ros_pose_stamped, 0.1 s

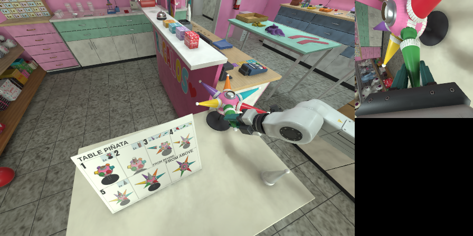R 727 -156 983, 70 15 -70, -55 -50 -66, 32. Base. Head -20 52. Camera 513 169 1400, 58 -21 -79, -34 -94 0
pose: {position: {x: 0.7270, y: -0.1557, z: 0.9831}, orientation: {x: -0.815, y: 0.431, z: -0.296, w: 0.251}}
gripper: {position: 0.0324}
base: {forward: 0.0000, left: 0.0000, turn_left: 0.000}
head: {pan: -0.348, tilt: 0.906}

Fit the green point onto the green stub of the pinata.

pose: {position: {x: 0.7334, y: -0.1591, z: 0.9808}, orientation: {x: -0.816, y: 0.430, z: -0.297, w: 0.247}}
gripper: {position: 0.0314}
head: {pan: -0.347, tilt: 0.904}
